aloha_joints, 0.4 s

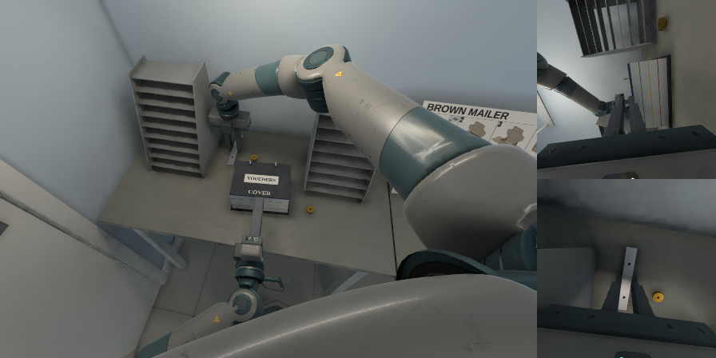R joints 80 7 -117 48 -78 62 -111, 743 -96 17, 0 0 -100, -48 -88 0, 21. L joints 8 17 -78 112 -74 -56 -8, 440 -101 111, 92 -40 0, 0 0 -100, 11. Torso joints 743. Base. Camera 123 -22 716, 53 -18 -83, -31 -95 0
[0.137, 0.297, -1.362, 1.955, -1.297, -0.983, -0.140, 0.09, 1.395, 0.130, -2.043, 0.842, -1.365, 1.088, -1.938, 0.16, 0.743, 0.000, 0.000, 0.000]

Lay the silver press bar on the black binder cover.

[0.137, 0.297, -1.363, 1.955, -1.298, -0.983, -0.140, 0.09, 1.496, 0.230, -2.051, 1.063, -1.383, 1.104, -1.835, 0.00, 0.743, 0.000, 0.000, 0.000]
